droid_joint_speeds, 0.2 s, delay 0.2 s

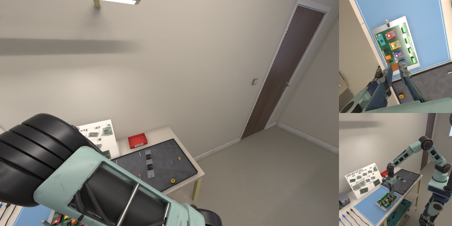R joints -58 40 -17 95 15 48 131, 399 379 122, 0 0 -100, 99 -11 0, 21. Torso joints 441. Base. Camera 1 96 742, 78 -38 -51, -44 -90 0

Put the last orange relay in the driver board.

[-0.03, 0.21, 0.11, -0.11, -0.03, -0.13, 0.04, 1.00, 0.000, 0.000, 0.000, 0.00]
